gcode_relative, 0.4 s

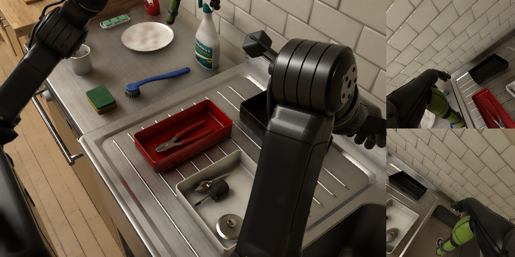R 503 -309 1257, 0 0 -100, 100 0 0, 96, tips 15 -12 123, 21 106 124, 4 106 125, -13 107 122, -28 104 102. L 567 132 1256, 0 0 -100, -100 0 0, 96, tips 15 12 123, 23 -105 124, 6 -106 125, -10 -40 69, -22 -39 61. Camera 143 -501 1688, 38 57 -73, 83 -56 -2

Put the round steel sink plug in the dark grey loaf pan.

T2 G91 G1 X-17.4 Y-44.7 Z-27.6 A0.9 B-0.4 C-1.9 S62.8
T2 M100 (thumb) 0.1 -21.2 1.2
T2 M100 (index) -0.3 23.6 1.2
T2 M100 (middle) 0.0 20.5 0.0
